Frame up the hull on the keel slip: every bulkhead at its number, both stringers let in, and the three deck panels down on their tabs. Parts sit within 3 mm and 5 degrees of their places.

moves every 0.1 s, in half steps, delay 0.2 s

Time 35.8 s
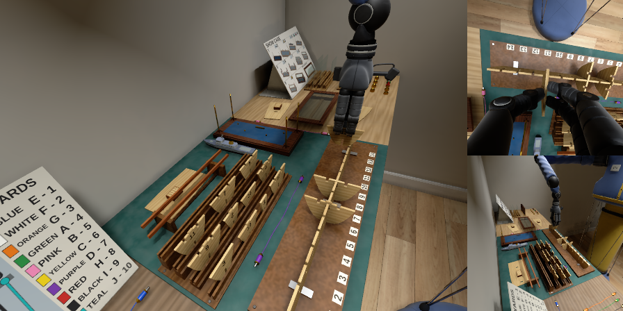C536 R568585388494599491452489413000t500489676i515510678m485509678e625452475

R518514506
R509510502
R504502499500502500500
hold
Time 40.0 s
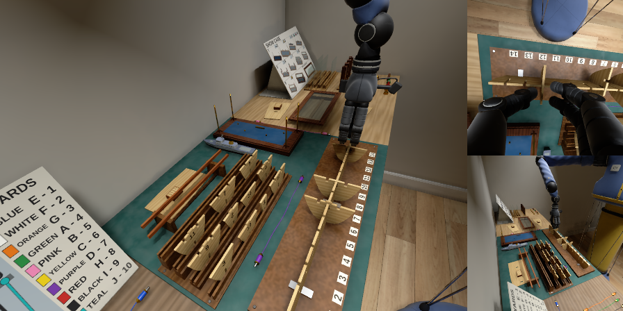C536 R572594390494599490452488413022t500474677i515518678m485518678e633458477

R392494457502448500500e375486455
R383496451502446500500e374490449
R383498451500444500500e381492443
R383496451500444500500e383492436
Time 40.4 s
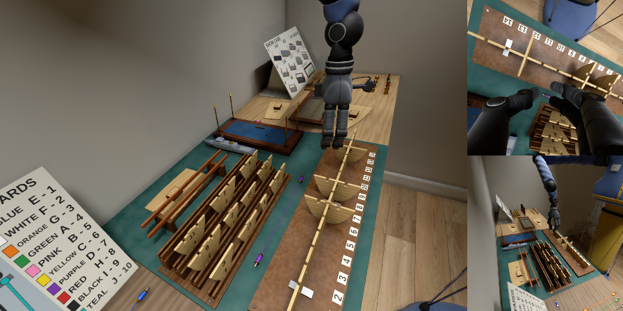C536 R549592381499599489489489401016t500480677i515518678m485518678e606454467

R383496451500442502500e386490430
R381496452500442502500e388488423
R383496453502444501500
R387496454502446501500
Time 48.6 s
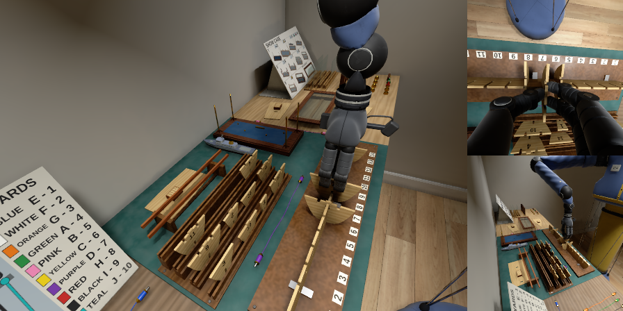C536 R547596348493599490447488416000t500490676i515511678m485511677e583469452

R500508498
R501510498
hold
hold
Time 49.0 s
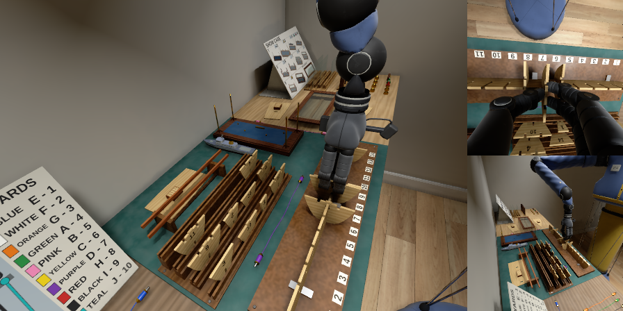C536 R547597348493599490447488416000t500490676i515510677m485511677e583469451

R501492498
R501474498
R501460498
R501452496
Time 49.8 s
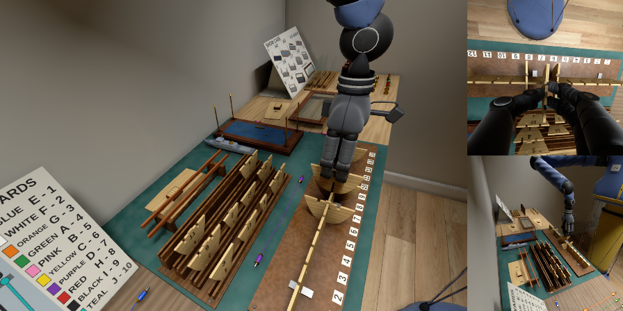C536 R547588348493599490447487416000t500490676i515511678m485511677e583464452

hold
hold
hold
R501496498
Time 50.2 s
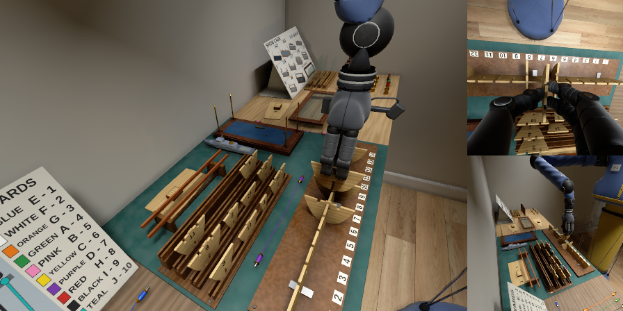C536 R547587348493599490447488416000t500490676i515511678m485511677e582462452

R501498498
R501500498500500498500
R503506497
R501514498500500498500
R501522498
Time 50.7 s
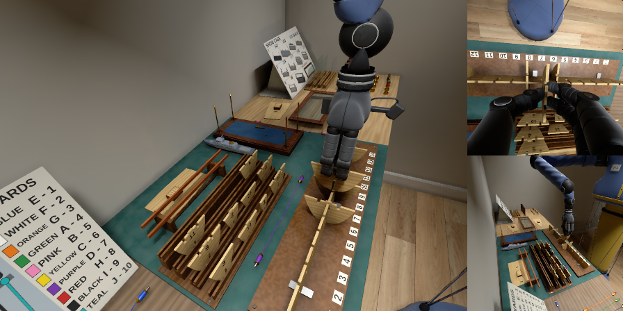C536 R547587348494599489447488416000t500490676i515511678m485511677e583462452

R501528498
R501528498
R501524498
R501516498
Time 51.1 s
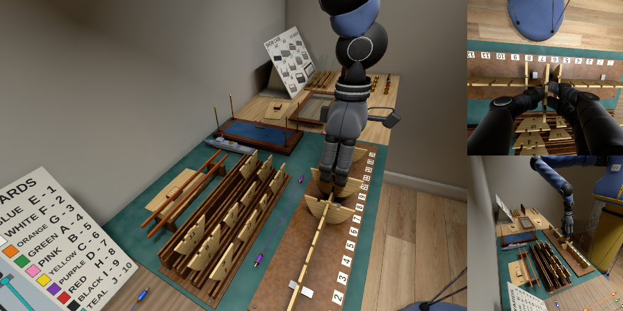C536 R547593348495599489447488416000t500490676i515511678m485511677e583466452

hold
hold
hold
R500498498
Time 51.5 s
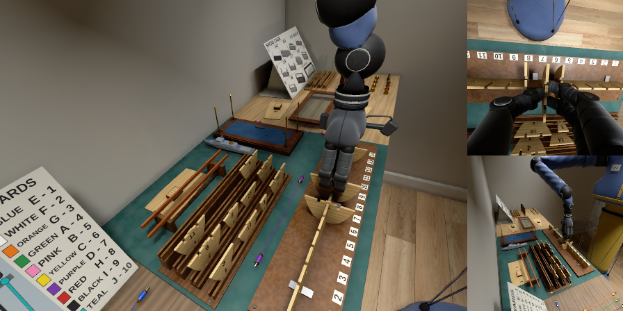C536 R547596348495599489447488416000t500490676i515511678m485511677e583469452

R500500498
R501504498
R501506498e502502501
R501508498e502502501
R501510498
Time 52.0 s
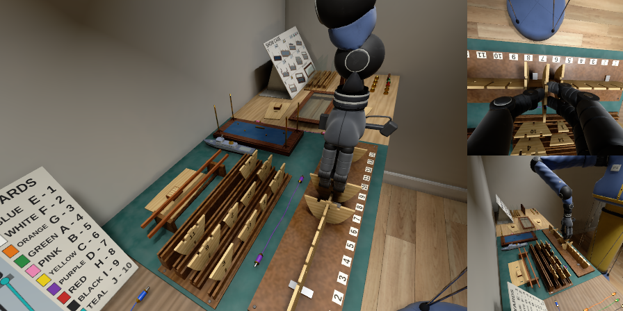C536 R547597348495599489447488416000t500490676i515511678m485511677e583469452

R501506498
hold
hold
hold
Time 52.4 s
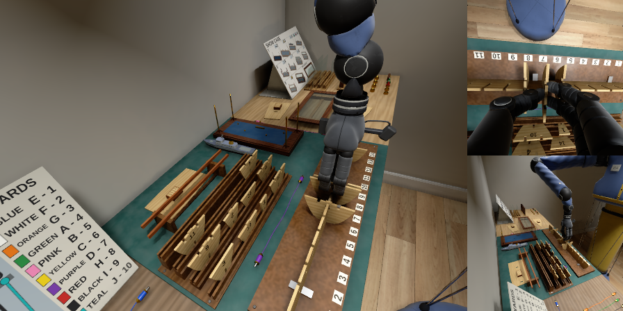C536 R547599348495599489447488416000t500490676i515511678m485511677e583470451

R501498498t500512494i500489495m500490496
Rt500501500i500499500m500499500
Rt500499500i500501500m500501500
Rt500498500i500503500m500503500
Rt500497499i500504499m500504499
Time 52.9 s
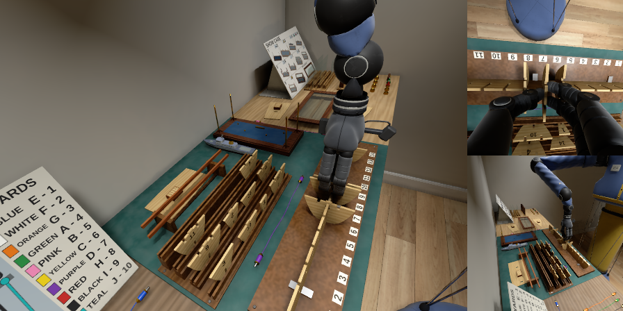C536 R547599348494599489447488416001t500488676i515511678m485512677e583470451

Rt500494500i500506500m500506500
Rt500494500
Rm500502501
R500488498m500501501
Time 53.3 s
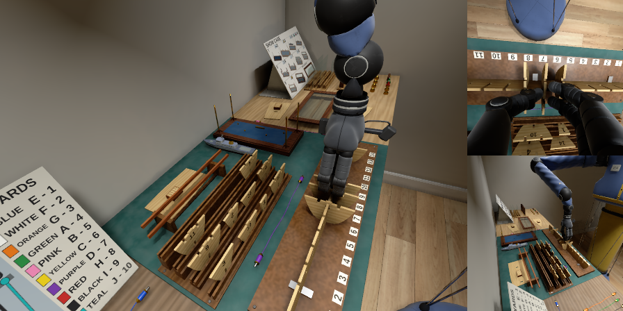C536 R547599348494599489447488416011t500483676i515516678m485517677e583470451

R498470499500498500500
R485462508500484500500
R466468521500464500500
R451480533500450500500e502460508
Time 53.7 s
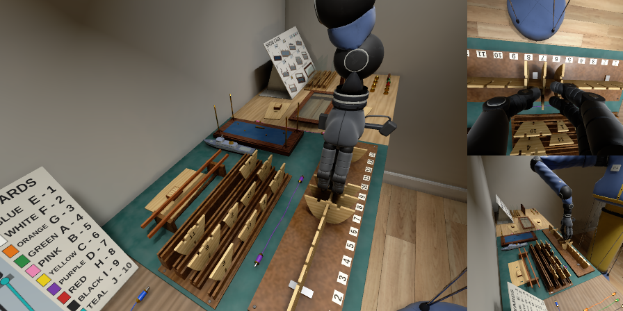C536 R547595349495599489448488415016t500481676i515518678m485519678e583468452

R444490539502444500500
R440494542502444501500
R440498540500444502500
R440496542500444502500
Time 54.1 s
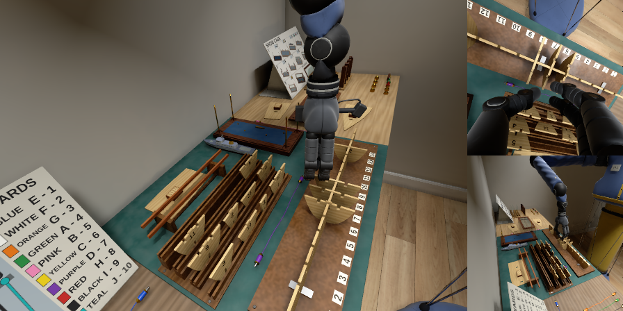C536 R536592356499599488482488402016t500481676i515518678m485519678e582461453

R442498541502444500500e478476485
R442498541502444501500e472474480
R440496540502444501500e475474482
R442496539500444502500e472474478
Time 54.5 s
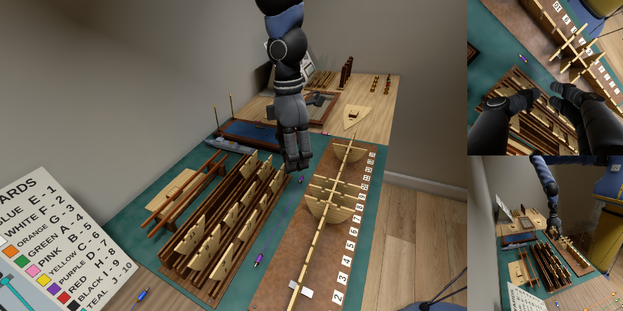C536 R523592365503599489523488403016t500481676i515518678m485519678e579456451

R442498541500444502500
R442496539502446501500
R447502536502448501500
R450496531502454501500
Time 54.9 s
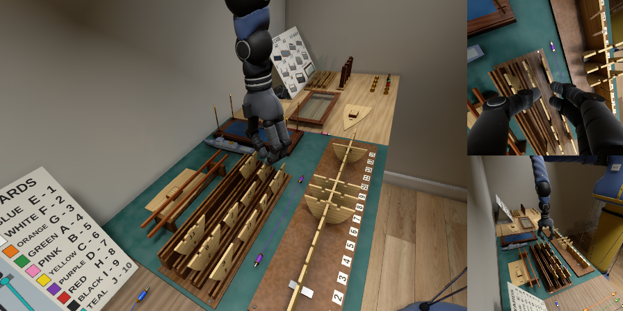C536 R511592374507599491560488421016t500481676i515518678m485519678e573450446

R461500526502462501500
R471506517500472502500
R483510513500486502500
R491510506
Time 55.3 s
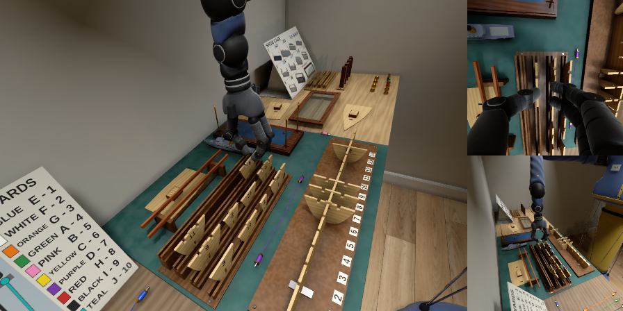C536 R501592381509599494582489444016t500481676i515518678m485519678e567447440

R498504500502498501500
hold
R501496496500500500500
hold
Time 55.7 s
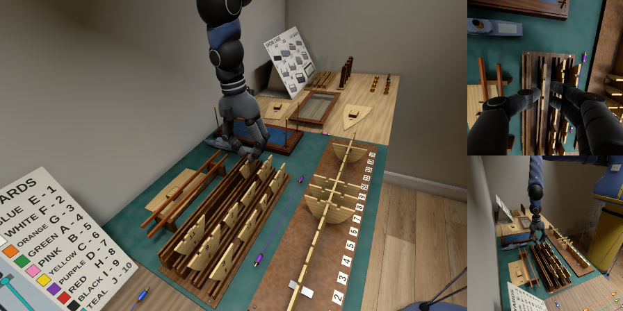C536 R499594383509599495584490447016t500481676i515518678m485519678e566447439

hold
R502508500
R502520500
R503526497
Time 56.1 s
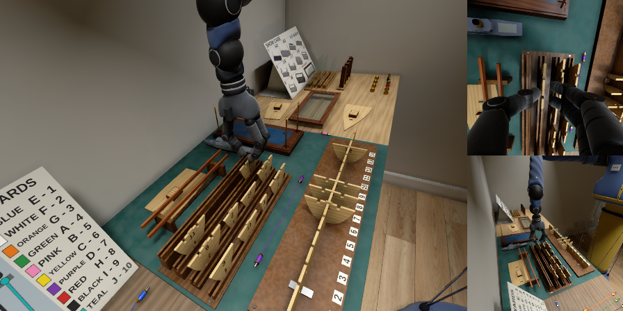C536 R499595382509599494584489447016t500481676i515518678m485519678e566447439

R501524498
R503520497
R503514497
R501506498
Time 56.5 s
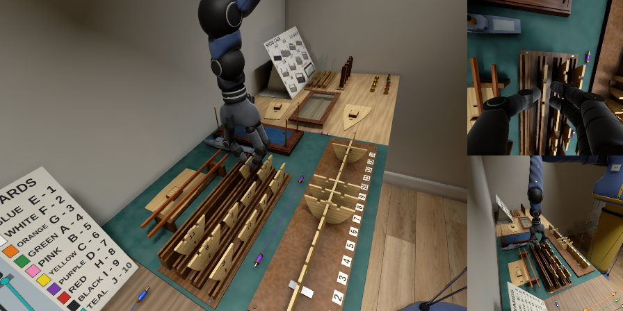C536 R499600383509599494584489447016t500481676i515518678m485519678e565451438

hold
hold
Rt500503500i500496500m500496500
Rt500504500i500495500m500495500
Ri500495500m500495500
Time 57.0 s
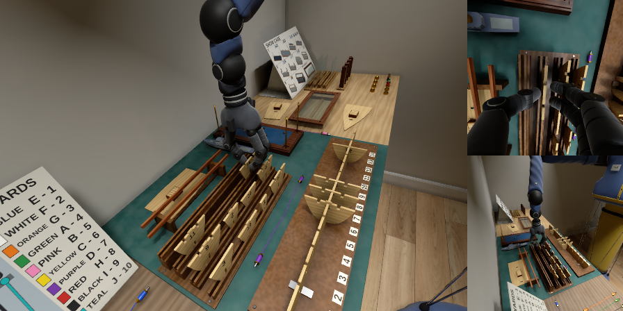C536 R499602383509599494584489447015t500481676i515518678m485518678e565453438

Rt500504501i500495500m500495500
Rt500504501i500495500m500495500
Rt500504500i500495500m500495500
Rt500501500i500495500m500495500
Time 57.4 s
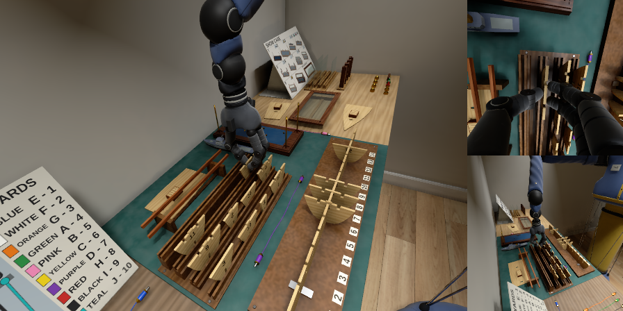C536 R499602383509599494584489447005t500485677i515513678m485513678e565453438

Rt500510496i500493497m500493497
Rt500520490i500486493m500487493
Rt500528485i500481490m500481490
R501494498i500481490
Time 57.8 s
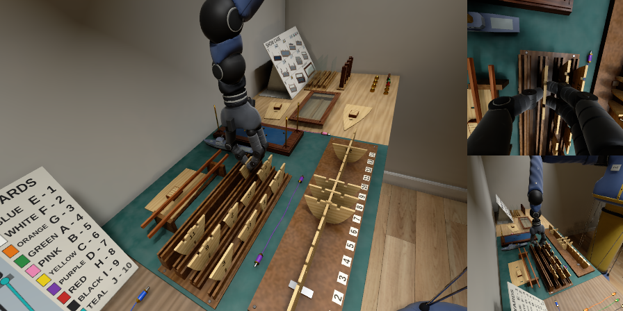C536 R499602383509599494584489447001t500487677i515510678m485510678e565453438

R501476498i500480490m500481491
R501454498500502500500
R503432495500518500500
R508422490502534500500
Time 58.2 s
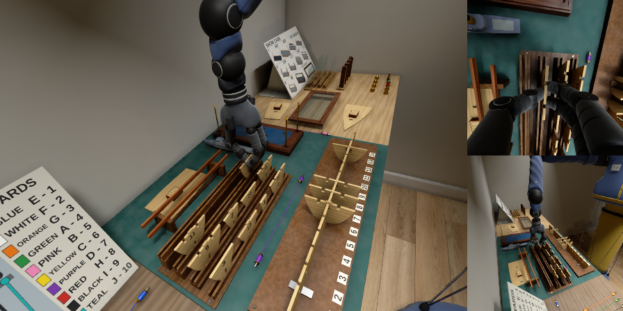C536 R499599383509599494584490447000t500488676i515509678m485510678e565452438

R521434470500548500500e525482525
R540456445500558498500e521500519
R552476427500560498500e516520516
R554488420500560500500e511530512
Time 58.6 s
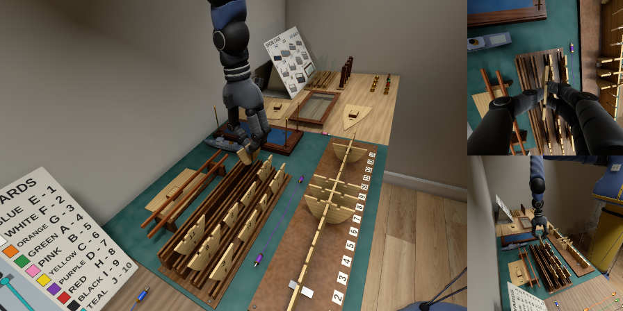C536 R502586379506599492567490426000t500488676i515509678m485510678e570446443

R558500419500560500500e508536506
R556496420500562500500e505532503
R556498420498562499500e502534500
R558502419498560499500e497534495
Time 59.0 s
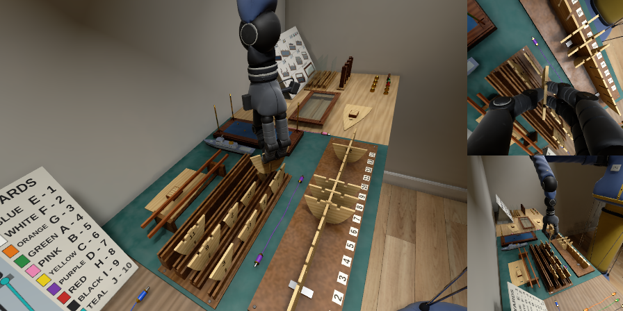C536 R513583363502600491528491404000t500488676i515509678m485510678e573450446

R556500420500560500500
R554498420500558500500
R549498426498554499500
R546498435498548499500
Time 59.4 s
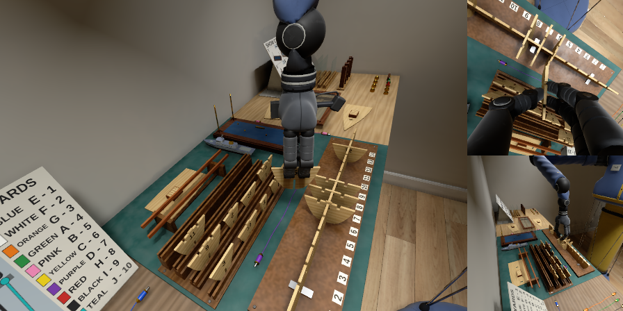C536 R525584346498600491484490402000t500488676i515509678m485510678e571456444

R538500447500540500500
R532506455500532500500e482520478
R521512468500520500500e488516486
R512514483e496516491
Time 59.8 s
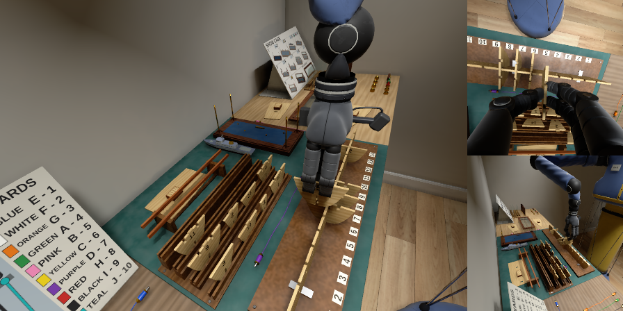C536 R534584334495599491453490413000t500488676i515509678m485510678e567462439

R508510492e502512500
Re502502501
hold
hold
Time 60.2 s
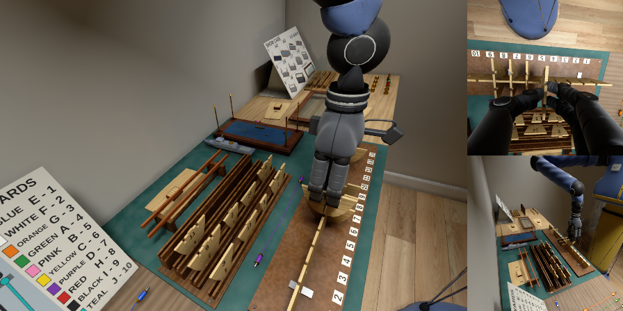C536 R536587331494599491447490416000t500488676i515509678m485510678e565465436

R500498498500502500500
R500502500
R500510500498502500500
R502518500
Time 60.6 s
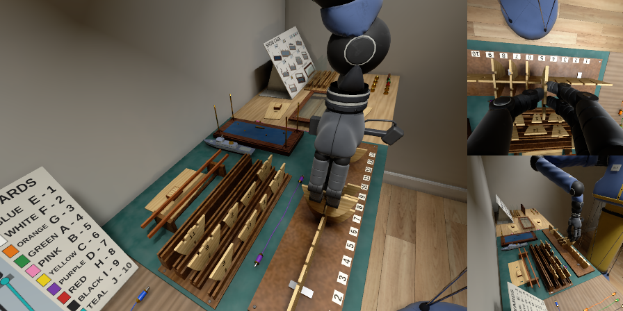C536 R536587331494599491447490416000t500488676i515509678m485510678e565465436

R502524500
R500528498
R499526496
R501522496
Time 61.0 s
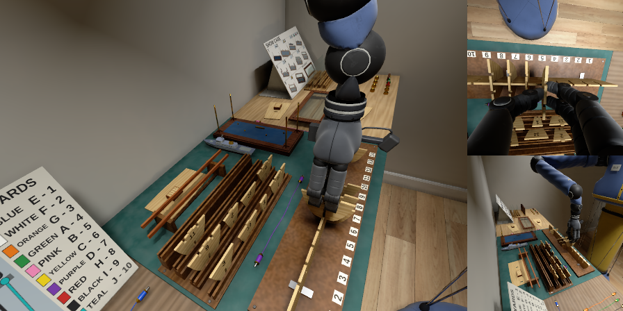C536 R536591331494599490446489416000t500488676i515509678m485510678e566468437

R503512497500500502500
hold
hold
hold
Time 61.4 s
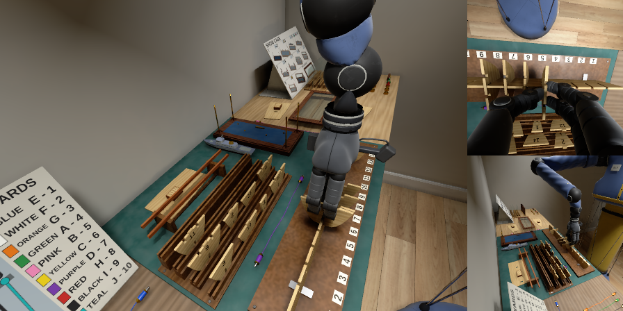C536 R536596331493599491446489416000t500488676i515509678m485510678e567472436

hold
R501500498
R501504498
R501506498
R501508498
R501510498
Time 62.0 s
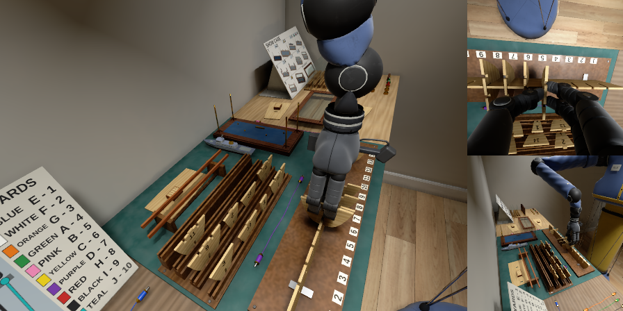C536 R536596331493599491446489416000t500488676i515509678m485510678e567473436

hold
hold
R501498498
hold
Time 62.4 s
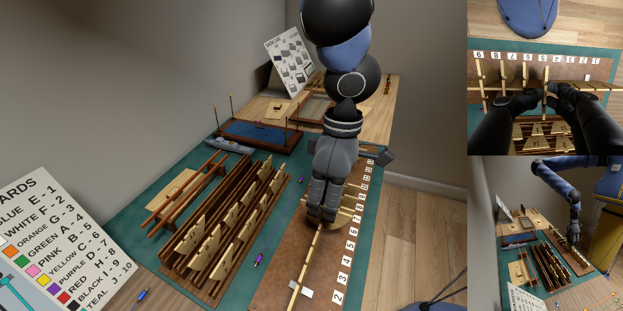C536 R536598331493599491446489416000t500488676i515509678m485510678e567474436

R501498498502500500500t500519491i500484493m500485493
Rt500507497i500495498m500495498
Rt500499500i500501500m500501500
Rt500498500i500502500m500502500
Rt500497500i500503500m500503500
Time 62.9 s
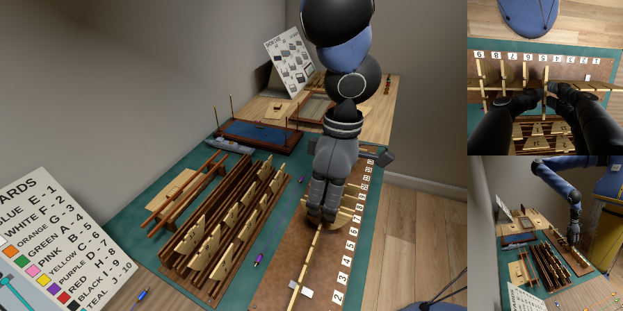C536 R536598331494599491446489416000t500488676i515510678m485510678e566474436

Rt500496500i500504500m500504500
Rt500493500i500507500m500506500
Rt500496500
hold
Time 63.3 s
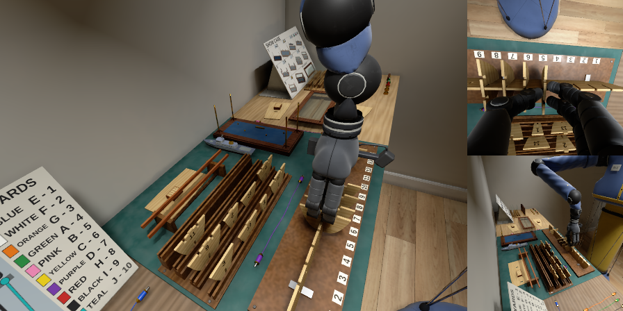C536 R536598331494599491446489416008t500483677i515514678m485514678e566474436

Ri500501500
R500496498m500501500
R497480497500498500500
R491462496500492500500
R464462497500474500500e489462499
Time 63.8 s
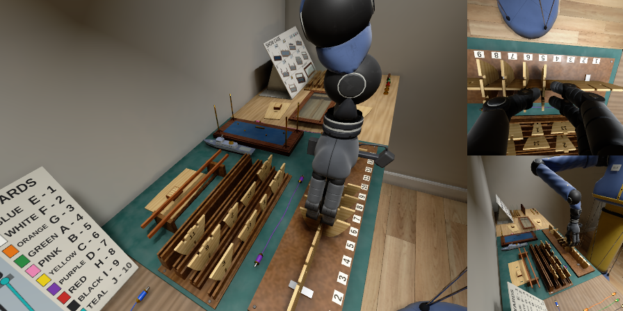C536 R536598331494599491446489416016t500480677i515519678m485518678e566474436

R435474494500456500500e478462485
R416488492500446500500e471470474
R407496492500442500500e464474464
R403498493500442500500
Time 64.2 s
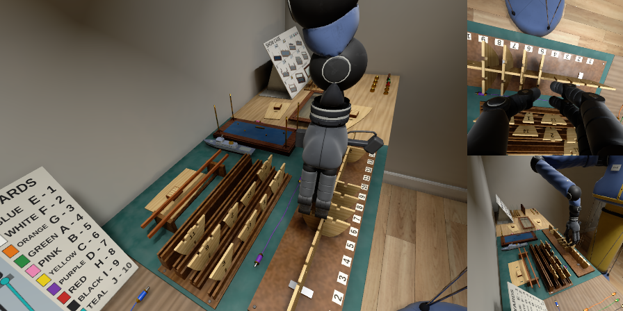C536 R527592331496599490467489406016t500480677i515518678m485518678e561465432

R403496491500442500500
R405498493500442502500
R408498494500440502500
R406496495502440501500e450472430
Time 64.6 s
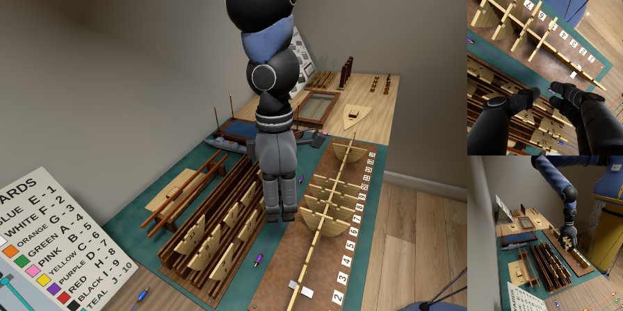C536 R506592329501599489509489401016t500480677i515518678m485519678e553461422

R403494491502442501500e450472424
R407496490500444502500e451478421
R409496492500444502500e455480419
R419498491500450502500e459484419
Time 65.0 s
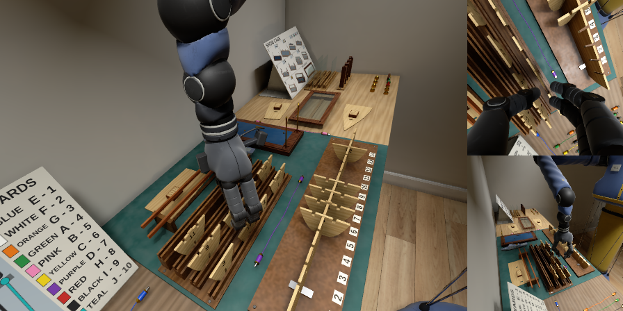C536 R488592328505599491546489412016t500480677i515518678m485519678e545456411

R428500491500456502500
R441502494500462502500
R455508495502470501500
R472512497502482501500
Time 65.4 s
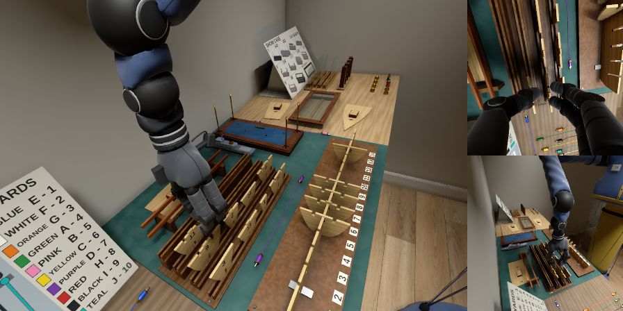C536 R469592327509599493577488437016t500480677i515518678m485519678e535452391

R487516497500492502500
R497510497
hold
hold
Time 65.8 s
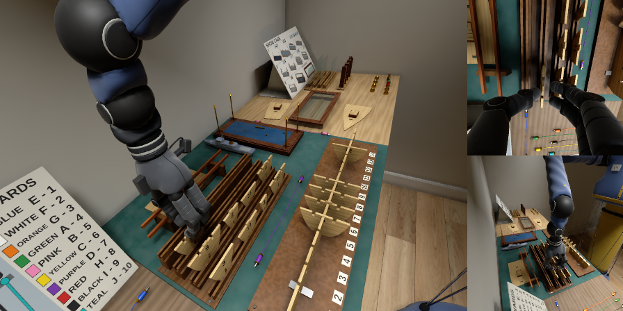C536 R463595326510599494584489447016t500480677i515518678m485519678e533453386

R501498498
R501500498
R501510498
R501520498
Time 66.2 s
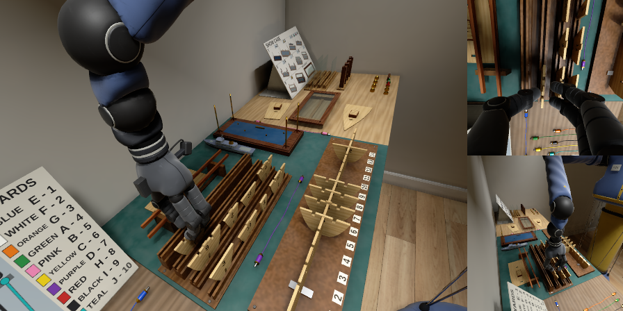C536 R463596326509599494584489447016t500480677i515518678m485519678e533454386

R502526500
R502526500
R504524499
R502516500
